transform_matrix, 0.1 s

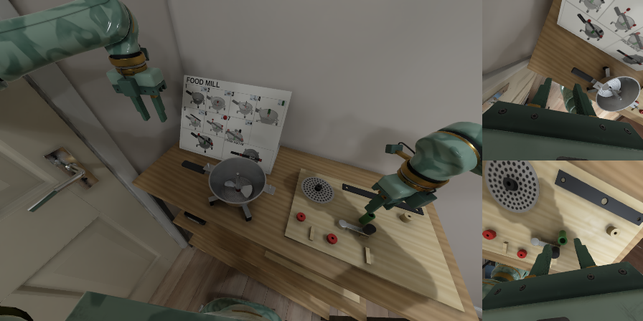R 410 -325 96, 0 -1 -100, 34 -94 0, 44. L 520 314 247, 0 -1 -100, 0 -100 1, 42. Base. Camera 153 11 493, 68 10 -73, 14 -99 0
right matrix: 0.941 0.337 -0.004 0.410 0.337 -0.941 -0.006 -0.325 -0.005 0.004 -1.000 0.096; gripper: 0.044
left matrix: 1.000 0.000 0.004 0.520 0.000 -1.000 -0.007 0.314 0.004 0.007 -1.000 0.247; gripper: 0.042
base: 0.000 0.000 0.000

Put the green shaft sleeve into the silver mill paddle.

right matrix: 0.941 0.337 -0.004 0.409 0.337 -0.941 -0.006 -0.325 -0.006 0.005 -1.000 0.092
